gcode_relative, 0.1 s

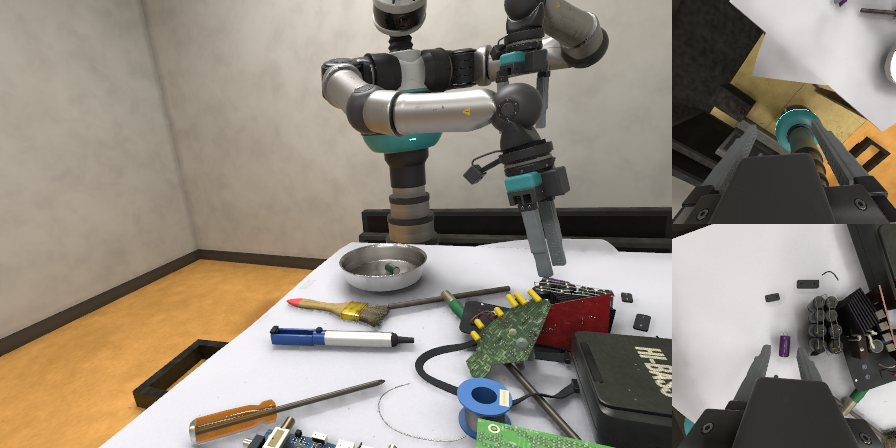R 588 -82 793, 22 10 -97, 40 -92 0, 38. L 349 85 974, 0 0 -100, 0 -100 0, 80. Camera 988 -510 1031, -93 26 -27, 30 95 -12

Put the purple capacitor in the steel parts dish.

T1 G91 G1 X1.8 Y0.5 Z-7.2 A0.0 B0.0 C0.3 S37.9
